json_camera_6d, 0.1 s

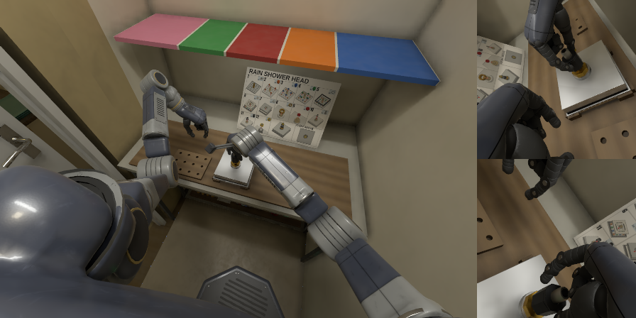R -14 -15 723, 0 58 81, -21 -79 57, 11, tips -4 30 124, 33 66 126, 7 45 70, -10 41 62, -22 40 56. L -161 -98 745, 0 61 79, -100 -7 5, 20, tips 15 -22 124, 15 -72 125, 6 -43 74, -10 -40 66, -21 -39 60. Camera 689, 0 -61 -80
{"right": {"position": [-0.014, -0.015, 0.723], "rotation": [-0.978, 0.173, -0.120, -0.211, -0.795, 0.569], "gripper": 0.011, "thumb": [-0.004, 0.030, 0.124], "index": [0.033, 0.066, 0.126], "middle": [0.007, 0.045, 0.070], "ring": [-0.010, 0.041, 0.062], "little": [-0.022, 0.040, 0.056]}, "left": {"position": [-0.161, -0.098, 0.745], "rotation": [-0.085, 0.791, -0.606, -0.996, -0.066, 0.054], "gripper": 0.020, "thumb": [0.015, -0.022, 0.124], "index": [0.015, -0.072, 0.125], "middle": [0.006, -0.043, 0.074], "ring": [-0.010, -0.040, 0.066], "little": [-0.021, -0.039, 0.060]}}

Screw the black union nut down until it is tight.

{"right": {"position": [-0.014, -0.015, 0.723], "rotation": [-0.977, 0.173, -0.121, -0.211, -0.795, 0.569], "gripper": 0.000, "thumb": [0.003, 0.040, 0.124], "index": [0.028, 0.056, 0.124], "middle": [0.007, 0.045, 0.069], "ring": [-0.010, 0.041, 0.062], "little": [-0.021, 0.041, 0.056]}, "left": {"position": [-0.161, -0.098, 0.745], "rotation": [-0.085, 0.791, -0.606, -0.996, -0.066, 0.053], "gripper": 0.020, "thumb": [0.015, -0.022, 0.124], "index": [0.015, -0.071, 0.125], "middle": [0.006, -0.043, 0.074], "ring": [-0.010, -0.040, 0.067], "little": [-0.021, -0.039, 0.059]}}
